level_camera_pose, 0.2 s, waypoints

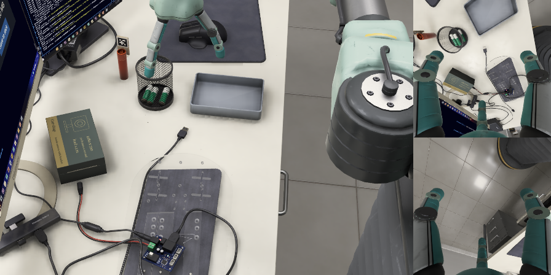R 686 670 873, 0 100 0, -99 0 12, 142, tips 0 -82 147, 71 41 147, -71 41 147. L -39 736 899, 0 100 0, 99 0 -11, 142, tips 0 82 147, 71 -41 146, -71 -41 147. Camera 1708, 2 74 67, 100 -2 0
R672668468500600500401500512142t500500500i500500500m500500500 L490684475500600500599500489142t500500500i500500500m500500500

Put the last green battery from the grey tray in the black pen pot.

L490684475500600500599500490142i499500500m501500500
